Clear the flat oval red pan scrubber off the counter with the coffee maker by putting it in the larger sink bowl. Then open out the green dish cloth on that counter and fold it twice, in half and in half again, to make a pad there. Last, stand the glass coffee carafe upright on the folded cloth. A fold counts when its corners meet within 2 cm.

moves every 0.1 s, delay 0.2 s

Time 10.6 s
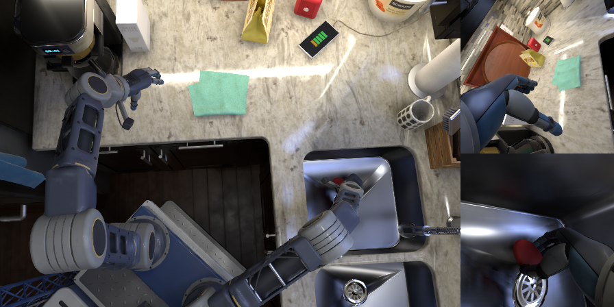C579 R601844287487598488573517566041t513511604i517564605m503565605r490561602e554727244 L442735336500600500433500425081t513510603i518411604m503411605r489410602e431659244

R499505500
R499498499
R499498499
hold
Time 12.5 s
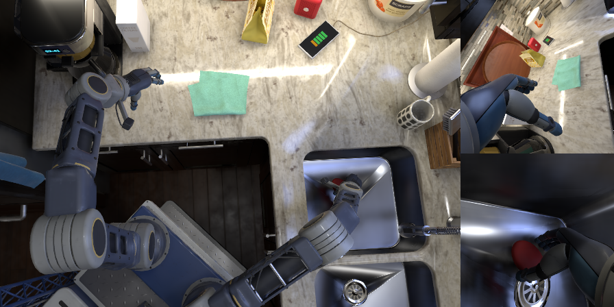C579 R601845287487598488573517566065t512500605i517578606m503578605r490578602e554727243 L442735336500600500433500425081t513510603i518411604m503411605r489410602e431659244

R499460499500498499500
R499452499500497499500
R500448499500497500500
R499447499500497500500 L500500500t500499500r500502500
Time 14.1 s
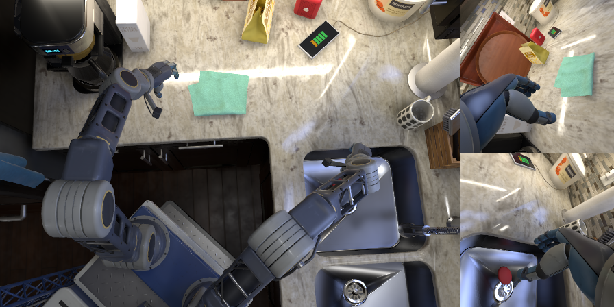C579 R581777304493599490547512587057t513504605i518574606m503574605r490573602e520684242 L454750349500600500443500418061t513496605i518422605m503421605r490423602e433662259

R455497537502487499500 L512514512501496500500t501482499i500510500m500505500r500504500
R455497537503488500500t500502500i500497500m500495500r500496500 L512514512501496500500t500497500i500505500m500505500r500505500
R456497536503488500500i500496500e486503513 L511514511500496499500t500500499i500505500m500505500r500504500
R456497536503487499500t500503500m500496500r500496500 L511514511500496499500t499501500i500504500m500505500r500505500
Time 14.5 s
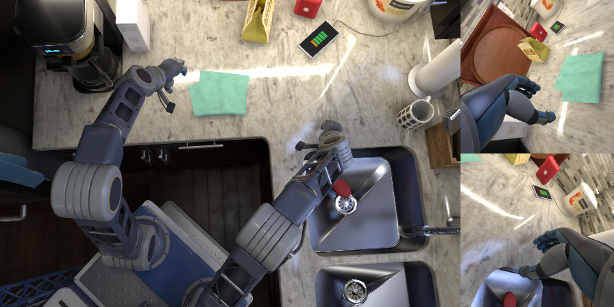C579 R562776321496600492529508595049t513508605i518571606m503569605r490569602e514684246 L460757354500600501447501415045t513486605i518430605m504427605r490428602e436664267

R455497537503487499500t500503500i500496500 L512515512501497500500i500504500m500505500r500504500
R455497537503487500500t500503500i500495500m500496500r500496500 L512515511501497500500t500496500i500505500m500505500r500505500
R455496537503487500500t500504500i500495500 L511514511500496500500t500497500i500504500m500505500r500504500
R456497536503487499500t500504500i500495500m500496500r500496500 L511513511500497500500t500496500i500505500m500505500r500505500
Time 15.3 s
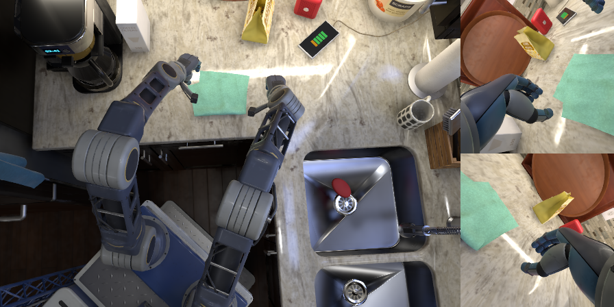C579 R523774354499600499491501600031t513517605i518561606m503560605r490561602e503693260 L470770365501600501457501410031t513483605i518439605m504438605r490439602e441671282

R469519525502493500500t500501500i500499500m500500501e489525520 L513527513t501484495i500510498m500507499
R477527518t500506499i500497500m500498500 L513531513t500506502i500497501m500501501
R485526512t500499500i500502500m500500501 L511528511
R490520507t500499500 L508521508
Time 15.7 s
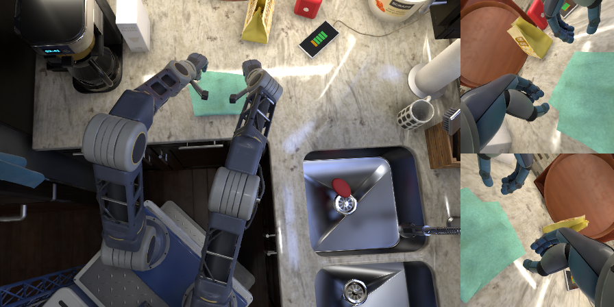C579 R509783366500600501480499598024t513521604i518557605m503559605r490559602e499703269 L475782370500600501459501409012t513470602i518447604m504443605r490441602e441679293

R495511503 L504511504
Rm500500499
hold
hold
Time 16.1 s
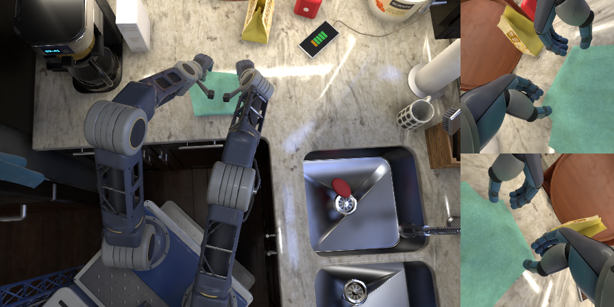C579 R507789369500600501480498598025t513521604i518558605m503559606r490559602e498708272 L478789373500600501459501409025t513479605i518442605m504441606r490441602e440683299

R500499499
hold
L500498498
R500499498
L500498498
R500499499
R500499499
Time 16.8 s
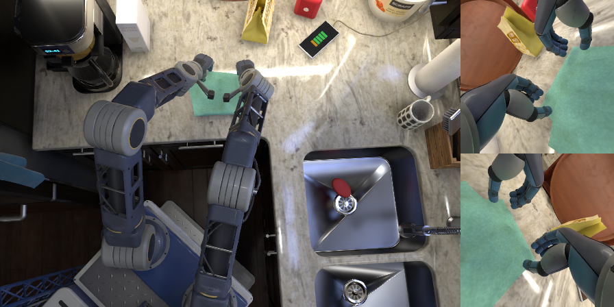C579 R507789369500600501480498598025t513521604i518559605m503559605r490559602e498707271 L478788373501600501459501409025t513479605i518442605m504441606r490441602e440683299

hold
R500501499 L499502500
R500506500500501500500 L499506501500501500500
R500507500 L498506502
L499502501
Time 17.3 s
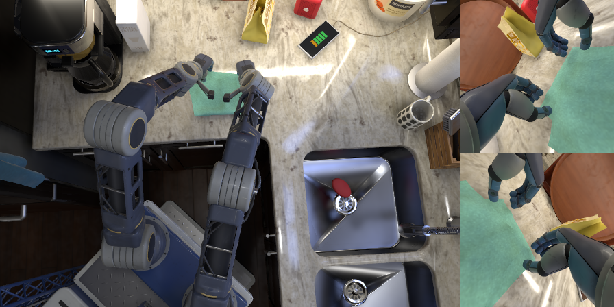C579 R507790369500600502480498598025t513521604i518559605m503559605r490559602e498708272 L478789373501600501458501409025t513479605i518442605m504441606r490441602e439684300

L500500499
hold
hold
R499500499 L499500499
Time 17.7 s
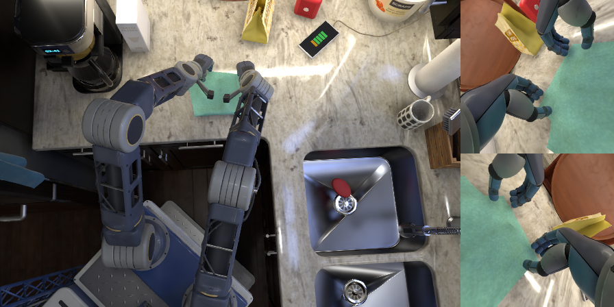C579 R507791369499600501481499598025t513521604i518559605m503559605r490559602e498709272 L477791373500600501458501409025t513479605i518442605m504441606r490441602e438685301

R500503499 L500502499
R500504499 L500504499
R500504499 L500505499
R499505499 L499505499
R500505499 L500504498
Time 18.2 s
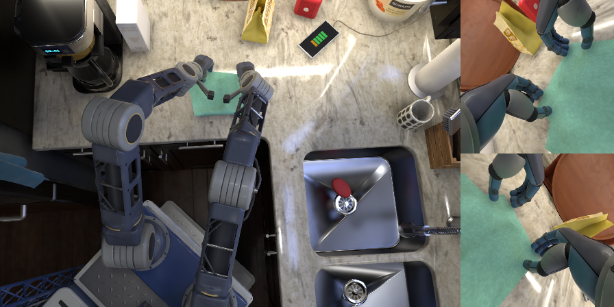C579 R507793369499600501481499598025t513521604i518559605m503559605r490559602e499710273 L477792374501600501458501409025t513479605i518442605m504441606r490441602e436686302

R500499499 L500498499
L499498499t500501500
Rt500499501 L500499499
hold
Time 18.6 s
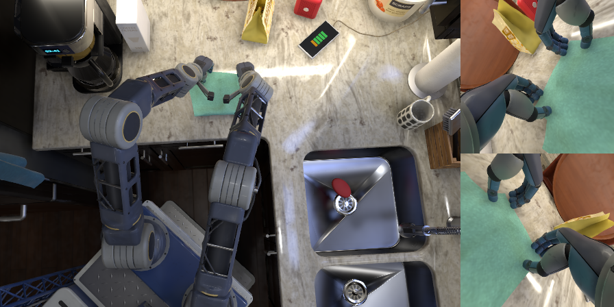C579 R507793369499600501481499598025t513521604i518559605m503559605r490559602e499710273 L477793374500600501458501409025t513479605i518442605m504441606r490441602e436686303

hold
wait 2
R500501498 L500501499
R500502498 L500503499
R500503499 L499504498
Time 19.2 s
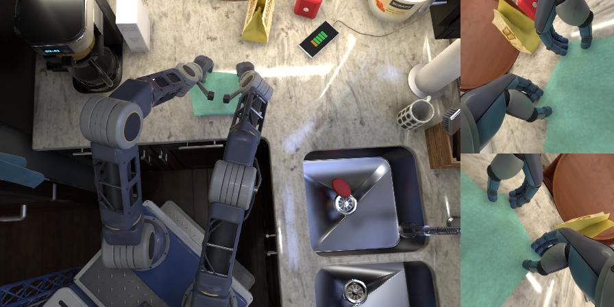C579 R507793369500600501481499598025t513521605i518559605m503559605r490559602e499710273 L477793374500600501458501409026t513480605i518442605m504441606r490441602e436687303

R500504499 L499504498
Rt499498500 Lt500501500
Rt499501500i500497501m500498501r500497500 Lt500498500i500502500m500503500r500503500
R500504498t500506499i500498500m500499500r500495500 L499503498t501495499i500504499m500502499r500507500
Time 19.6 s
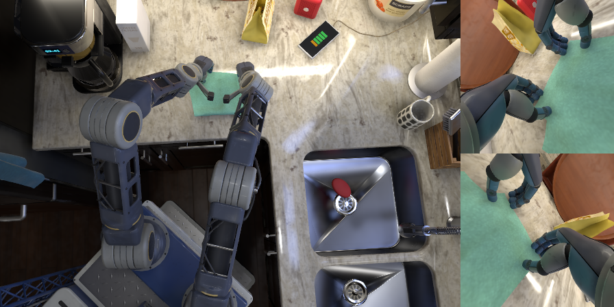C579 R507793369500600501481499598025t513521605i518559605m503559605r490559602e499710273 L477793373500600501458501409025t512479604i518442605m504441606r490441602e436687303

R500504497t501513497i499494498m500497499 L499503497t501488497i500507498m500504498r500506500
R500504496t501519494i499491497m500496498r500496500 L499503497t502483495i500509497m500504498
R500504496t501514496m500496499 L498502497i500507498
R501503495 L497501497t501493498m500502500r500501500
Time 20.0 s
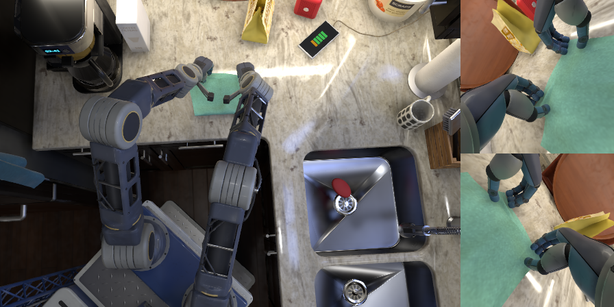C579 R507794369499600501481498598009t513532602i517553604m503555604r490554602e499710273 L477794373500600501458501409010t513469602i518448604m504445604r490447602e435687303

Ri500497500m500498501r500498500 L497501497t500497500i499503500m500502500r500502500
R502503495t500503499m500498500 L497502497t500498500i499503500m500502500
R502504495i500496499r500498500 L497503497500500500500t500497500i500505500m500503500r500503500
R502504495t500504499i500495499m500498500r500498500 L496504496t500496499i500505499m500503500r500503500
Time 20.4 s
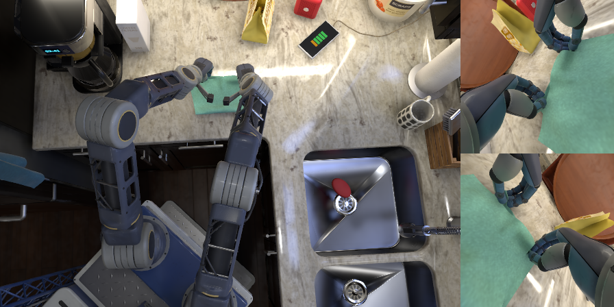C579 R507794368499600502481498598000t514538600i517550604m504552604r490552602e500709272 L477794372501600502458502409001t514463600i517450603m504448604r490449602e433687303

R502505495 L496504496t500495499i500506499m500503500r500503500
Rm500498500r500498500 Lt500495498m500503499r500503500
R502505496t500505499i499494499m500498500 L497504497t500494498i499507498m500503499
Lm500504499r500502500
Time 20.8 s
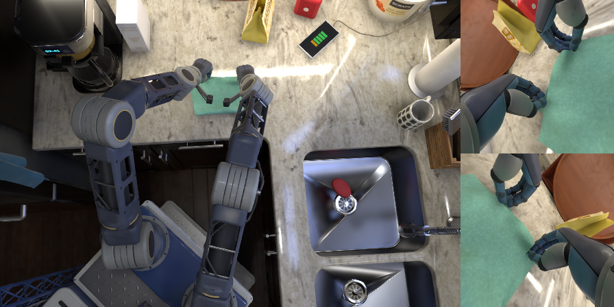C579 R507794367499600502481497598000t514539600i518551604m504551604r490549602e500708271 L477794371501600502457502410000t514463601i518451604m504450604r490452602e432687304

Rt500505498i499493498m500498500r500499500
Rt500506498i500492498m500497500r500498500 Li500508498
R502501496 L497500497t500493498
R502495495 L496494496r500501500
R500486495t501507497i499491497m500497499r500498500 L496485496t500492497i499509497m500504499
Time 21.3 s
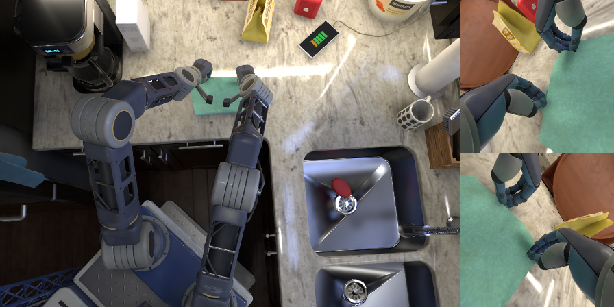C579 R507794367499600502481497598000t514539601i518551605m503549604r490547603e500708271 L477794371501600502457502410000t514463601i518451605m503451604r490454602e432687303

R498476495i499491497 L497476495r500502500
R497472493t501508497 L497473493t500492496m500503499
R495473491 L495473492t500491496i499509497
R491468487500502500500 L491468488500501500500
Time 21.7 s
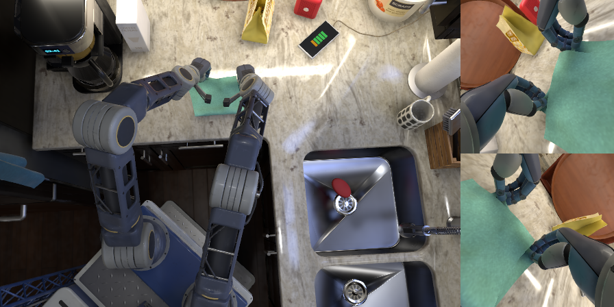C579 R507787365500600502481498598000t514539602i518550605m503547604r490545603e498702268 L476787369501600501458502409000t514463602i518451605m503453604r490456602e436680296

R487462482500503499500i499490497m500498499r500499500 L488462484500503500500
R485458479500503499500 L486459481500503500500
R484459478500503500500 L485459481500503500500
R483459477500503500500t501509496 L484459480500503500500
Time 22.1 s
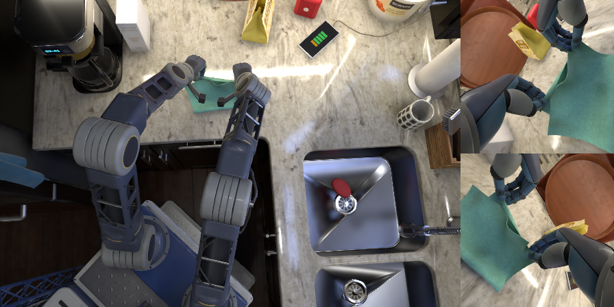C579 R502772359500600502484498599000t513539602i517550605m503547604r490545603e492689260 L471772364501600501455502411000t514463602i518452605m503454604r490456602e439670281

R483459477500503500500m500498499 L483459480500503500500
R483459477500503500500 L483460479500503500500
R482461476499503500500 L483461479500503500500
R481462474499503500500 L482462478500503501500
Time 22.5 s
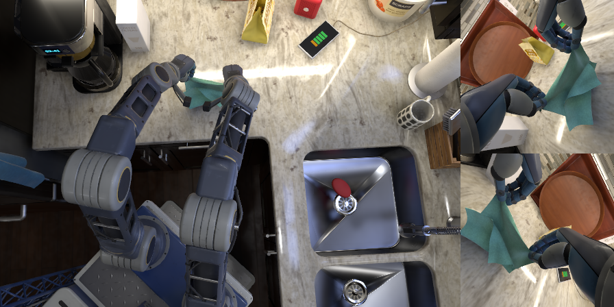C579 R495754349500600502488498599000t513539602i517550605m503547604r490544602e484677247 L464754356501600502451502413000t514463602i518452605m503454604r490456602e437663264

R480463473500502500500 L481464476499503501500
R478466472500502500500 L480466474499502500500
R477468470500502500500 L478468473500502500500
R476469469500502500500 L477469471500503500500
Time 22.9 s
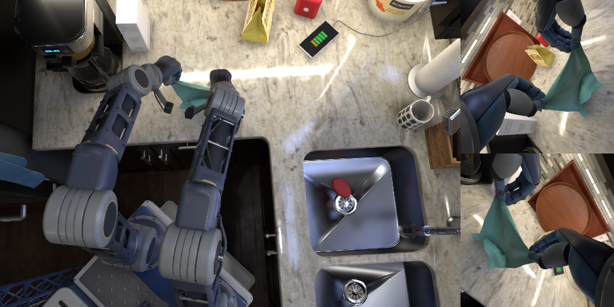C579 R486738338500600502492498600000t513539602i517550605m503547604r490544602e478668233 L456738346501600501447501415000t514463602i518452605m503454604r490456602e433659248

R476470469500502500500 L477470471
R479474473500502500500 L480474475500502500500
R484480478499502500500 L484480480
R490488487 L490488488
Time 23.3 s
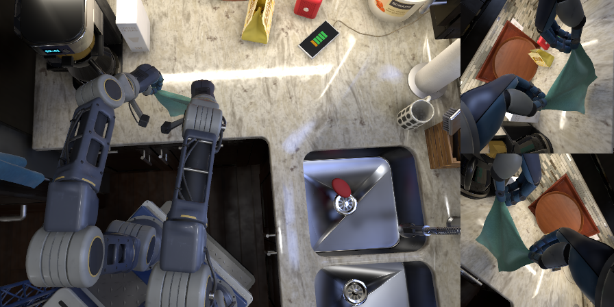C579 R476725325500600502496498600000t513539602i517550605m503547604r490544602e476662217 L447725334501600502445502417000t514463602i518452605m503454604r490456602e429659233

R496495494 L496495495
hold
hold
L500499499
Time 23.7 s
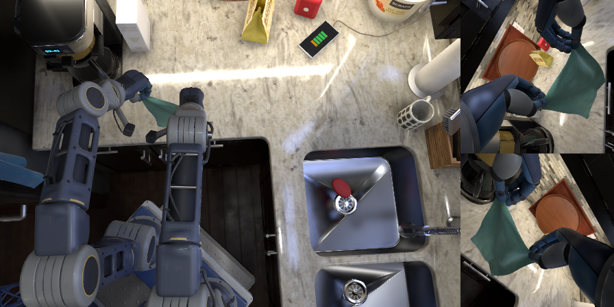C579 R473721321500600501497499600000t513539602i517550605m503547604r490544602e477662214 L443721330501600502444502417000t514463602i518452605m503454604r490456602e428659230

hold
hold
R498499499
hold
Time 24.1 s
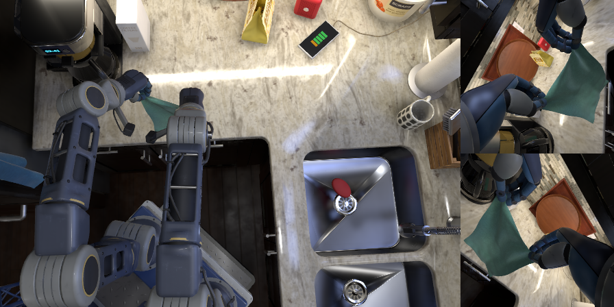C579 R473721321500600501497499600000t513539602i517550605m503547604r490544602e477662214 L443720330501600501444502417000t514463602i518452605m503454604r490456602e428659230

hold
hold
hold
hold
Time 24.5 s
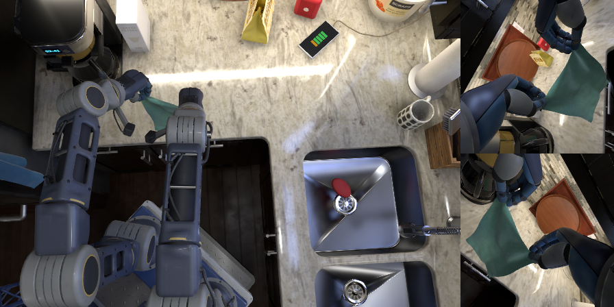C579 R472721321500600501497499600000t513539602i517550605m503547604r490544602e477662214 L443720330501600501444502417000t514463602i518452605m503454604r490456602e428659230

hold
hold
hold
hold
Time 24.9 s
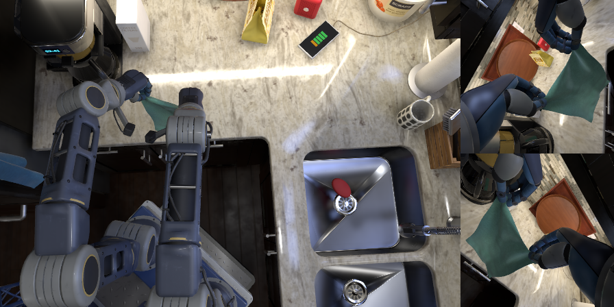C579 R472721321500600501497499600000t513539602i517550605m503547604r490544602e477662214 L443721330501600501444502417000t514463602i518452605m503454604r490456602e428659230

hold
hold
hold
hold
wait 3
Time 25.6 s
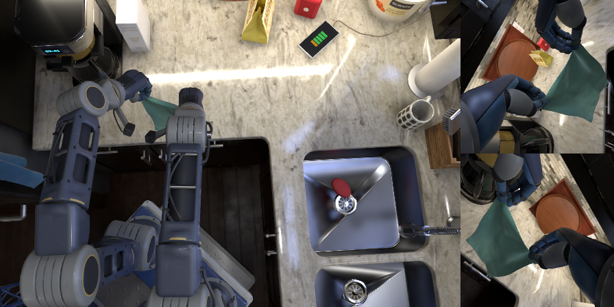C579 R472721321500600501497499600000t513539602i517550605m503547604r490544602e477662214 L443721330501600501444502417000t514463602i518452605m503454604r490456602e428659230

hold
hold
hold
hold
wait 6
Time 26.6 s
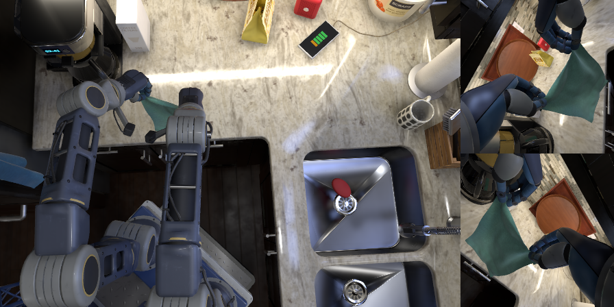C579 R472721321500600501497499600000t513539602i517549605m503547604r490544602e477662214 L443721330501600501444502417000t514463602i518452605m503454604r490456602e428659230

hold
hold
hold
hold
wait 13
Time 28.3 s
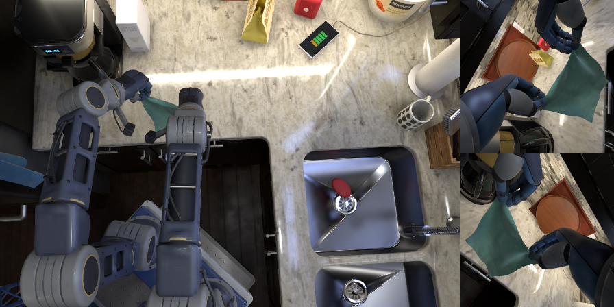C579 R472721321500600501497499600000t513539602i517549605m503547604r490544602e477662214 L443721330501600501444502417000t514463602i518452605m503454604r490456602e428659230

hold
hold
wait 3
R501506504 L501505504
R503513511 L503512510
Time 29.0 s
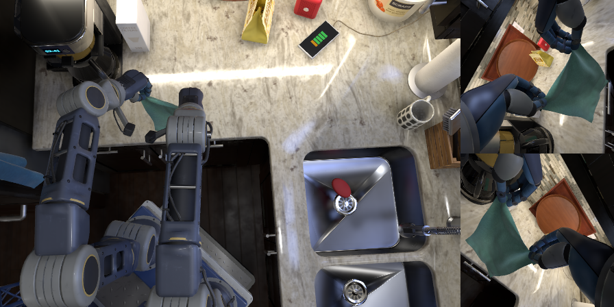C579 R472721321500600501497499600000t513539602i517549605m503547604r490544602e477662214 L443721330501600501444502417000t514463602i518452605m503454604r490456602e428659230

R506519517e491506520 L504519516
R507524520 L505524521
R507528523 L506528524
R508530524 L507530525
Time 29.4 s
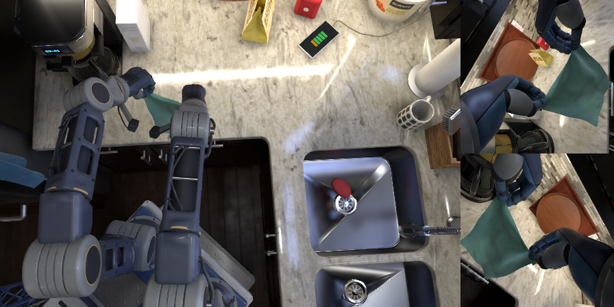C579 R474728327500600501497499600000t513539602i517549605m503547604r490544602e474664223 L445727336501600501444502417000t514463602i518452605m503454604r490456602e430659239

R508532525501500500500 L508532525
R508532526 L508533526
R509532527 L508533527
R509533527 L507532527
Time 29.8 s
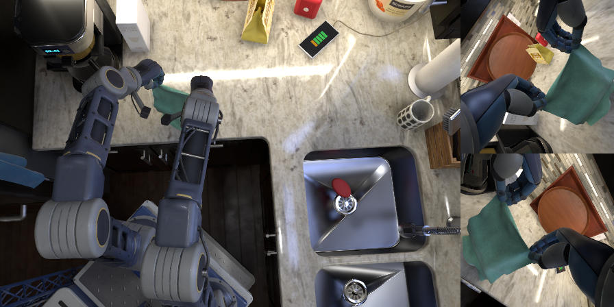C579 R478742338500600501497499600000t513539602i517549605m503547604r490544602e474671237 L449741347501600501444501417000t514463602i518452605m503454604r490456602e433661256

R508533527 L507531527
R509532527 L508532527
R509531527 L509532528
R509531528 L508531528
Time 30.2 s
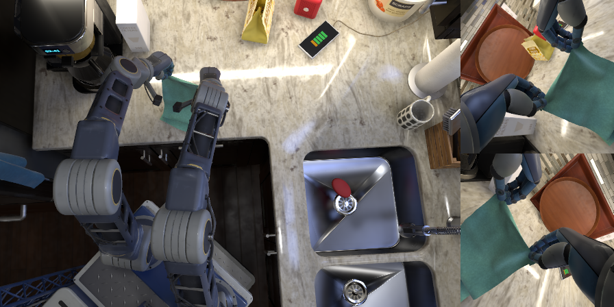C579 R482757351500600501497499600000t513539602i517549605m503547604r490544602e476680251 L452756360501600501444501417000t514463602i518452605m503454604r490456602e436666274

R509531528 L508531528
R510531528 L508530528
R509528526 L508527527
R508525524 L508524525
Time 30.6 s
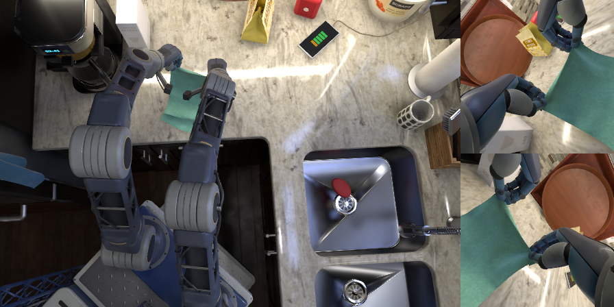C579 R486771364500600501497499600000t513539602i517549605m503547604r490544602e480694265 L456771373501600501444501417000t514463602i518452605m503454604r490456602e437676290

R508522524 L507523524
R508522524 L507522524e508525525
R508521521 L507520522
R507519518 L506518518
